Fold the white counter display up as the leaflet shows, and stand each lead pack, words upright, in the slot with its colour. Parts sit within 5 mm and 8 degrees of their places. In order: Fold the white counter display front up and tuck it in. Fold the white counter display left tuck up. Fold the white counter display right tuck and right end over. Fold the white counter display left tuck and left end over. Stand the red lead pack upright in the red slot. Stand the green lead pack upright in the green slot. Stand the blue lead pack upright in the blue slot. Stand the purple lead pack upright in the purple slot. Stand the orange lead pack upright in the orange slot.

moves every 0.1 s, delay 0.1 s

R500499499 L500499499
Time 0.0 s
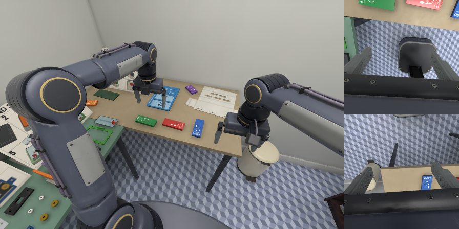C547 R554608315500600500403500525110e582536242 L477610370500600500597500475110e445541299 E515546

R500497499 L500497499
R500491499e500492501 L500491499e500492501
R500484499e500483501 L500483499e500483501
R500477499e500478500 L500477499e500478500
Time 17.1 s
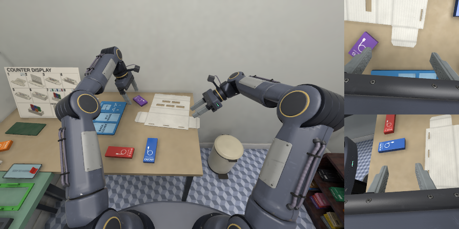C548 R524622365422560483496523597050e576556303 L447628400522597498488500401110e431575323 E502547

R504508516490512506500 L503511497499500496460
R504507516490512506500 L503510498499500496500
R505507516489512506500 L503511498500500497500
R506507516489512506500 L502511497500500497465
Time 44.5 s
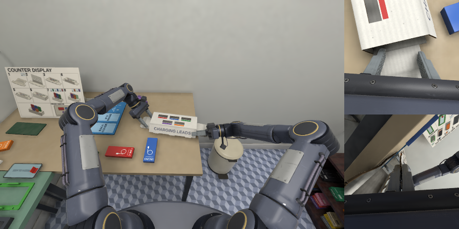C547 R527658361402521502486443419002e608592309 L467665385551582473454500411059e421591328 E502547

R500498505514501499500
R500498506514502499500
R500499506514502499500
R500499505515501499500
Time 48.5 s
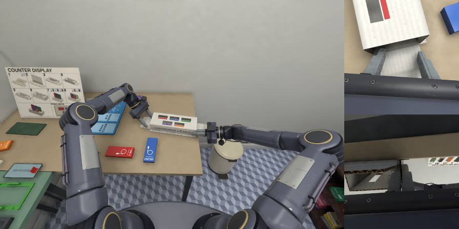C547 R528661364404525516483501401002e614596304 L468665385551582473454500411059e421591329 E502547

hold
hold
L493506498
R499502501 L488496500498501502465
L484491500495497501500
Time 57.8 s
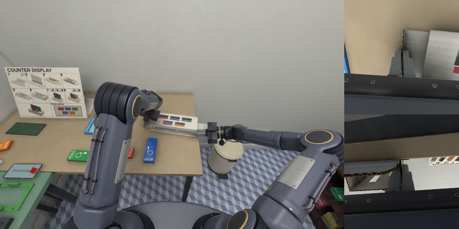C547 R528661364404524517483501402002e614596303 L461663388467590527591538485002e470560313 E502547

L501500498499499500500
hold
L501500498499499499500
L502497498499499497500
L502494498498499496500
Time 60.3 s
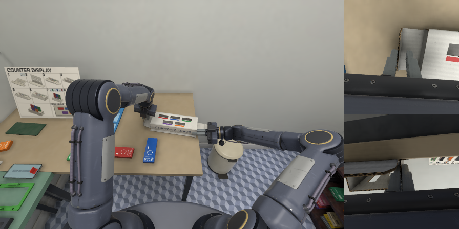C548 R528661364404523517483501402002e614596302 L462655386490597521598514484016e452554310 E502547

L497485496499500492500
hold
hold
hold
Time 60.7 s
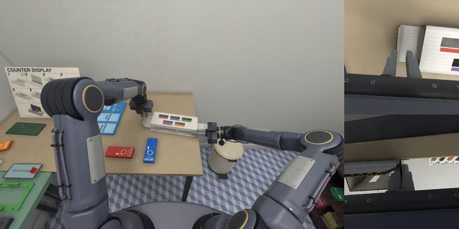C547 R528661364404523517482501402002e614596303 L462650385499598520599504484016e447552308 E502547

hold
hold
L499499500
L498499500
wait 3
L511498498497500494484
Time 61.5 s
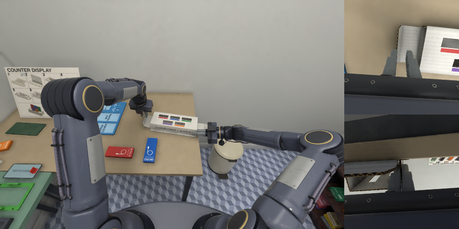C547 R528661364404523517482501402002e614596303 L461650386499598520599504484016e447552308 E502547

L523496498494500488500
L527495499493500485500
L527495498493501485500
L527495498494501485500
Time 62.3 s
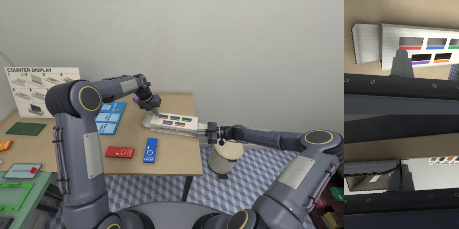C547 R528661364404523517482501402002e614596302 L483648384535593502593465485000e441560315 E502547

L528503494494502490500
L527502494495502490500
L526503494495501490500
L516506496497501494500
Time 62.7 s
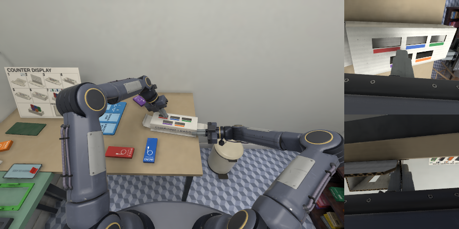C548 R528661364404523517482501402002e614596302 L495649382549587493586451486000e441566320 E502547

L507509498
L502506499
hold
hold
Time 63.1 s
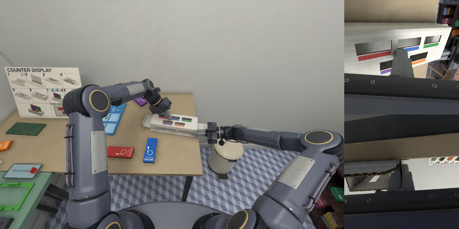C548 R528661364404523517482501402002e614596302 L499652381552585491584448486000e442568321 E502547

hold
L499502499
L499505499
L499506499
hold
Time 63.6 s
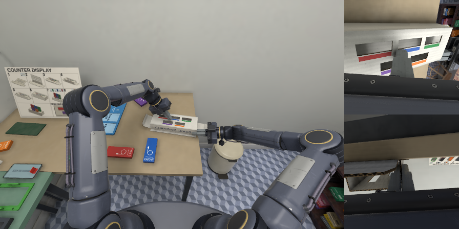C547 R528661364404524517482501402002e614596303 L499653382552585491584447486000e442568322 E502547

L500504499
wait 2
R499501499499499500514
R500500499499499500512 L500503499
R507500497
R515499496
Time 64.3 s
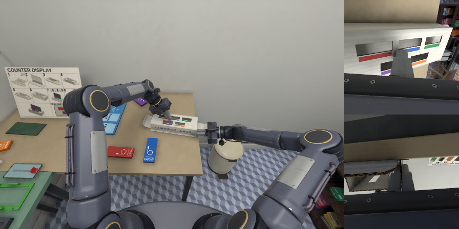C547 R529661364404524517483501401009e615596302 L499653382552585491584447486000e442568322 E502547

R519497496500500500500
R520496497499500501500
R518497498494501503500
R516499500488503505500
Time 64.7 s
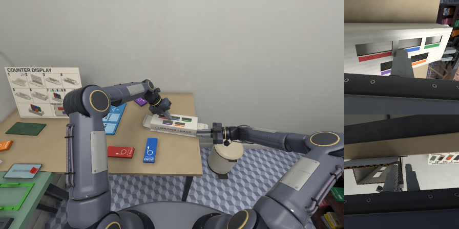C547 R537660363404523517483498402014e617594299 L499653382552585491584447486000e442568322 E502547

R516499501485504506500
R515499501485503507500
R515500501485503507500
R515500502484504506500
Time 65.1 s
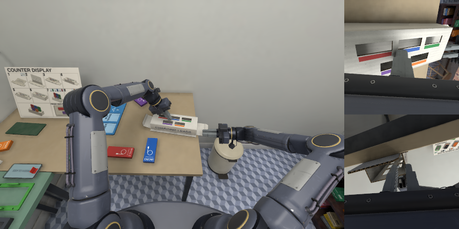C547 R544660363403518517479475406014e617596299 L499653382552585491584447486000e442568322 E502547

R516499502485504506500
R516499502485503507500
R515500501485503506500
R514500502484504506510
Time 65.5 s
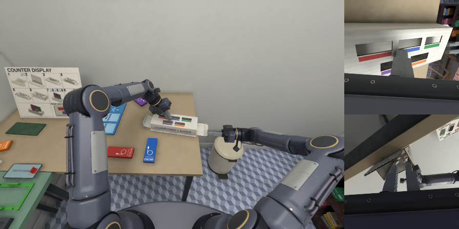C547 R551660364403513518478451415014e618598299 L499653382552585491584447486000e442568322 E502547

R509500502485504506500
R503502502486503506500
R500503502486503506500
R499502502486503506500
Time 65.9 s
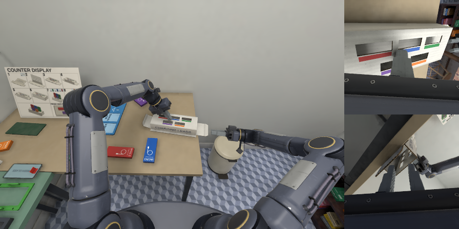C547 R555661365403508521479432430024e618600299 L499653382552585491584447486000e442568322 E502547

R499502502486503506500
R500503502486503506500
R500503502486504506500
R500503502485504506500
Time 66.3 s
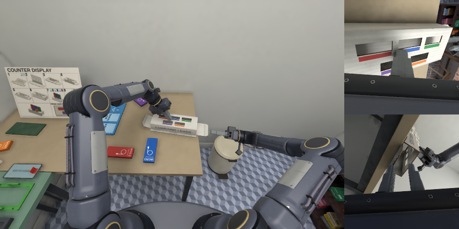C547 R555663366403504525483416448024e618602300 L499653382552585491584447486000e442568322 E502547

R500503502486503506500
R500503502486503506500
R500503502486503506500
R500503502485503506500
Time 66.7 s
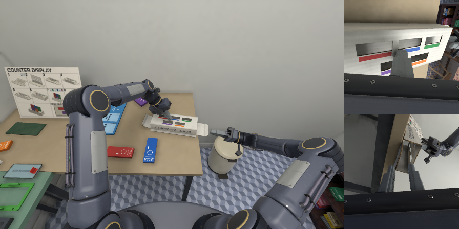C547 R555664368404501529489406468024e618604301 L499653382552585491584447486000e442568322 E502547

R500503503486504505500
R500503503486504505500
R500503502486503506500
R500503502487503506500
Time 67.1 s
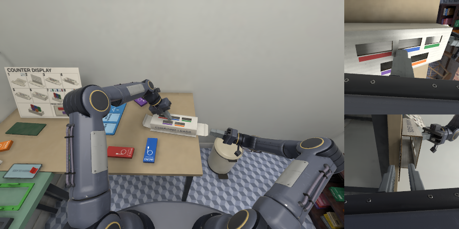C547 R555666369406500534497401490024e617604301 L499653382552585491584447486000e442568322 E502547

R500501501492502504500
hold
hold
R496499501500500499500
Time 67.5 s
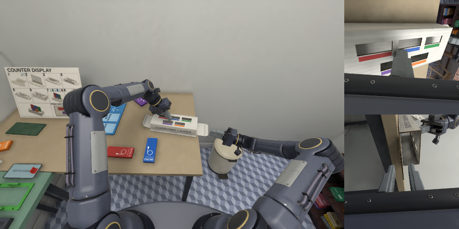C547 R556667370407499536501400500024e617605302 L499653382552585491584447486000e442568322 E502547

R492499502
R491499503e495497505
R491499502
R491499502500500499500
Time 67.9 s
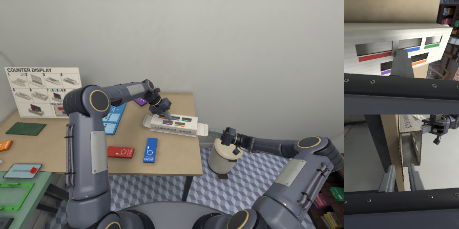C547 R553666371407500536500400500024e616604303 L499653382552585491584447486000e442568322 E502547

R492500502
hold
R498499500
R499499500500500500476
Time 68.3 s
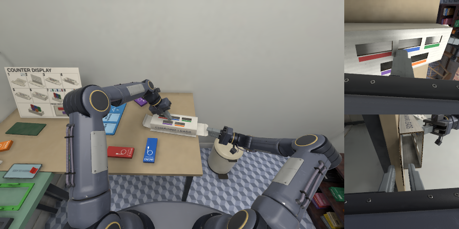C547 R550667372407500536500400500024e615604304 L499653382552585491584447486000e442568321 E502547

hold
hold
hold
hold
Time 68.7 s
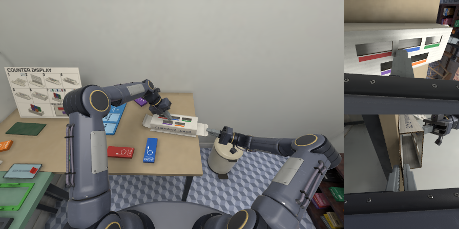C547 R550667372407500536500400500002e615604304 L499653382552585491584447486000e442568321 E502547

hold
hold
hold
R500498499499500492500
R499497499497500484500
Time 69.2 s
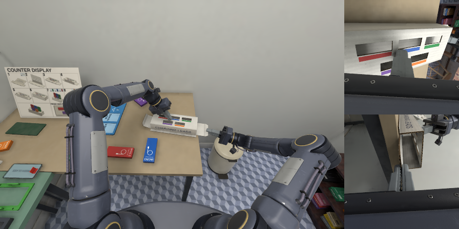C547 R550666372407505536495400501002e614601304 L499653382552585491584447486000e442568321 E502547

R499497499497500482500
R499498499497500482500
R499498499497500482500
R499498499497500481500
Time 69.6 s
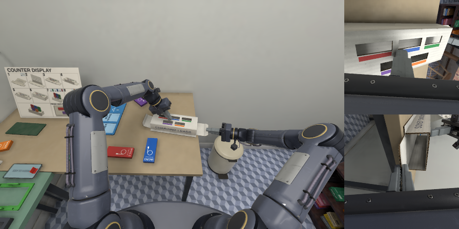C547 R550665372412531535469405506002e610586303 L499653382552585491584447486000e442568321 E502547

R499498499497500481500
R499498500497499481500
R499499500497499481500
R498498499497499481500
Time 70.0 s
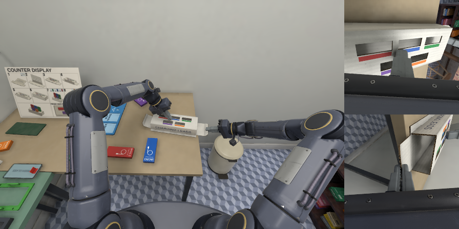C547 R550665372424556533444418510002e600571302 L499653382552585491584447486000e442568322 E502547

R498498499497499482500
R498499499497499482500
R498499500497499482500
R497499500497499481500
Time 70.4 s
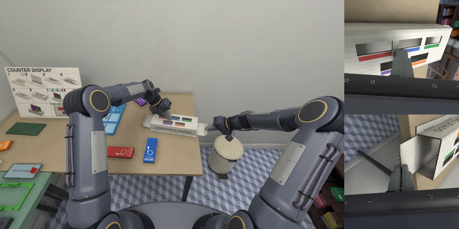C547 R550664372442576530424437514002e588561302 L499653382552585491584447486000e442568322 E502547

R497499500497499481500
R497499499497499482500
R497499499497499482500
R496499499497499482500
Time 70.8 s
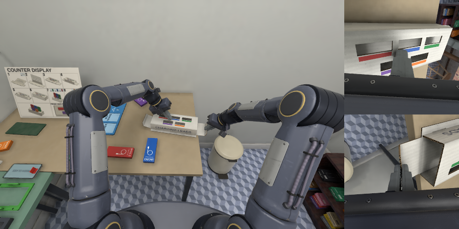C547 R549663372466590526409461516002e571553303 L499653382552585491584447486000e442568321 E502547

R496500500497499483500
R496500500497499483500
R496500499497499482500
R496500499497499482500
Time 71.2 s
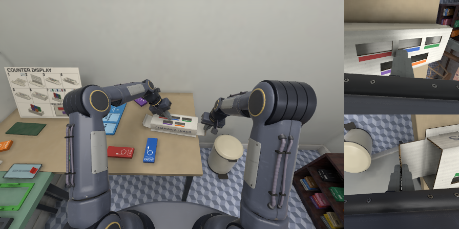C547 R548663372492597521402488517002e551551303 L499653382552585491584447486000e442568321 E502547

R497501499497499482500
R497501499497499483500
R497501499498499483500e451514500
R497501499497499482500
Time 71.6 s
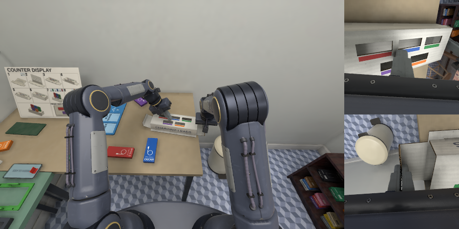C547 R548663372518597517403515517002e530554303 L499653382552585491584447486000e442568321 E502547

R496502499497499481500
R497501499498499483500
R498499499499499494500
R498497499501499504500
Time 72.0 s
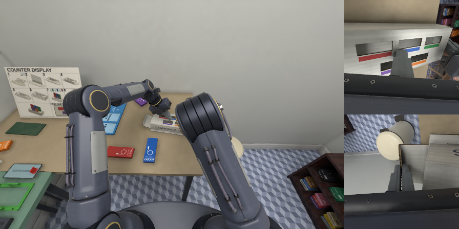C548 R547662372538592513408536516002e516561303 L499653382552585491584447486000e442568321 E502547

R499495499502499509500
R499495499502499509500
R499494499502499509500
R498494499502499508500
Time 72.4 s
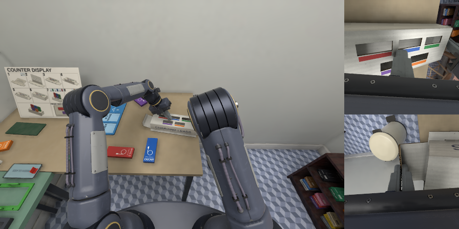C548 R547660372525596516404522517002e525555302 L499653382552585491584447486000e442568321 E502547

R498493499501499505500
R497493499
R496493500
R496493500
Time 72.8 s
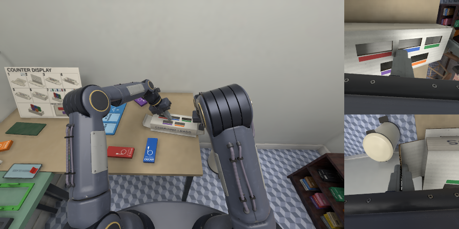C547 R546658372521596516403518517002e528553301 L499653382552585491584447486000e442568321 E502547

R496493500
R496494500501499501514
R499498499502499507512
R503502499502499514500
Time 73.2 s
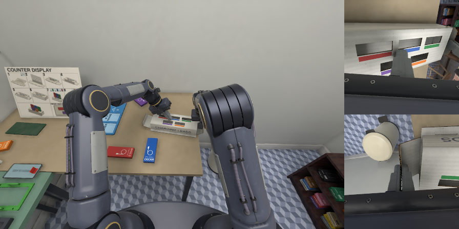C547 R545656373517597517402514517002e530552300 L499653382552585491584447486000e442568321 E502547

R505504498503500516500
R506503499503500517500
R505504498503500517500
R505504499503500516500
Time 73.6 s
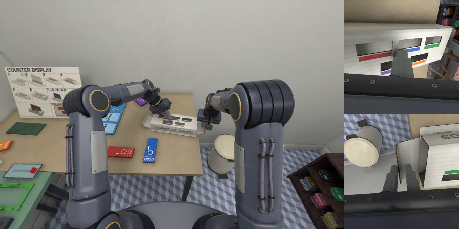C547 R547658372492597521402488517014e549549301 L499653382552585491584447486000e442568321 E502547

R503502498503500513500
R503499498502500511500
R503495497502500509500
R504491497501500507500
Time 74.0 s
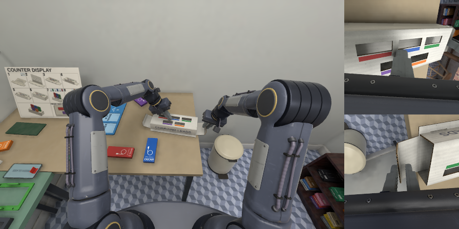C547 R548658372475594525406471516014e562549300 L499653382552585491584447486000e442568321 E502547

R505488496501500508500
R506488496502500510500
R504493497
hold
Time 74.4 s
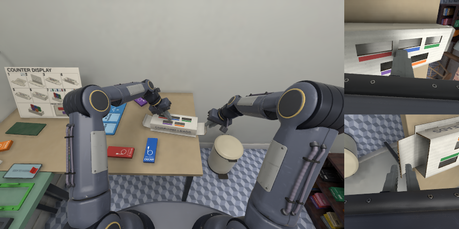C547 R550654371465590527410460516014e570548297 L498653382552585491584448486000e442568322 E502547

R499499499
R500499499500500501500
hold
hold
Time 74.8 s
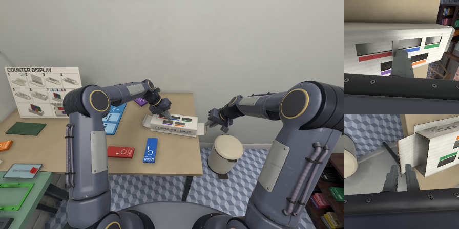C547 R550654371464590527410459516014e570548297 L499653382552585491584447486000e442568321 E502547

R502502501495497503486
R505503503490494506500
R507504503489493507500
R507504502491494508500
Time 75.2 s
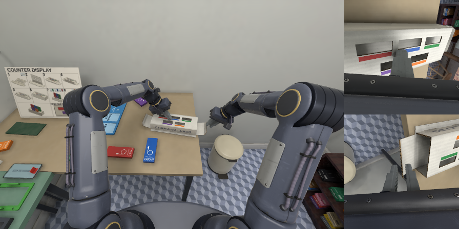C547 R552655372457589514412455514005e572553303 L499653382552585491584447486000e442568321 E502547

R506507500495497509500
R504510499499499509500
R501512500502500509500
R496513500502500508500
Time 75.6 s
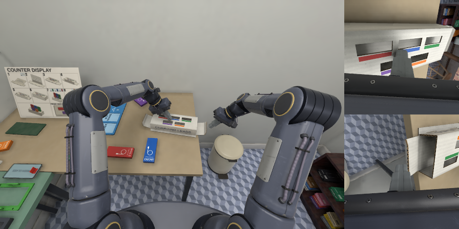C547 R554659372445583509418444513000e578560307 L499653382552585491584447486000e442568321 E502547

R492512500501500506500
R490510501501500503500
R491503501500500499500
R494496500499501496500
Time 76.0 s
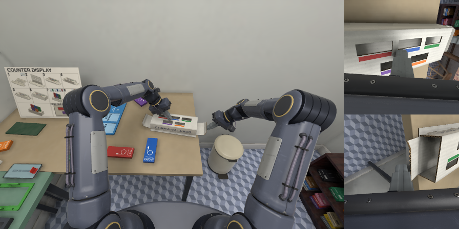C548 R550663373441580509421440513000e579563309 L499653382552585491584447486000e442568321 E502547

R495493500500500495500
R495494500500500494500
R495495500499500494500
R494496500499500494500
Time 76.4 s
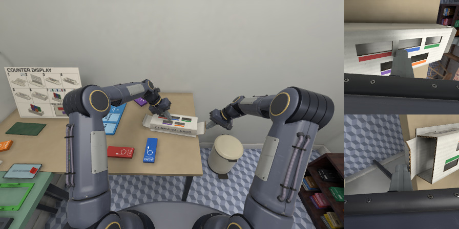C547 R549661373448585509416447514000e575560308 L499653382552585491584448486000e442568321 E502547

R493496500499500493500
R492496500499500493500
R492496500498499493500
R492497500498499493500
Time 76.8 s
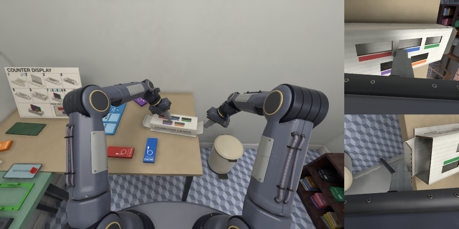C547 R547659373458590507411457515000e569557308 L498653382552585491584448486000e442568321 E502547

R491498500499500492500
R491498500499500492500
R491498501499500492500
R491498501499500490500 L501503498
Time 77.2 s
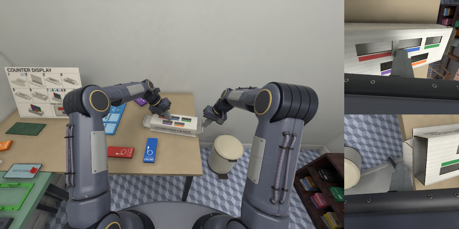C547 R546658374469595505406469516000e561555307 L498653382552585491584448486000e442568322 E502547

R491499501498499490500
R491500500498499490500
R492501500499500490500
R492501500499500490500
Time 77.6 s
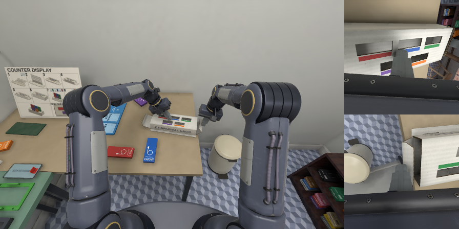C547 R544656374484599503403484516000e552554307 L498653382552585492584448486000e442568322 E502547

R494502500
hold
R497503499500500499500 L501503498499500500500
hold
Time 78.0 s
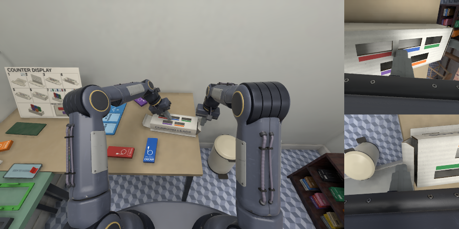C547 R543656374490600502402490516000e548554307 L498653382552585491584448486000e442568322 E502547

hold
R497504499499499496500
R496504499498499491500e477506504
R495505499498500489500
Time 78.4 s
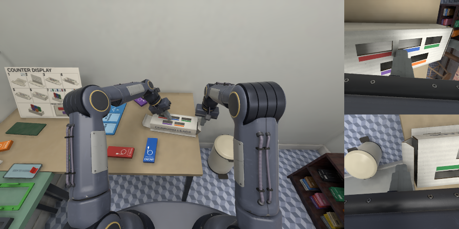C547 R543656374497600501401497516000e544555308 L498653382552585491584447487000e442568322 E502547

R495505499498500490500
R496505499499500494500
hold
hold
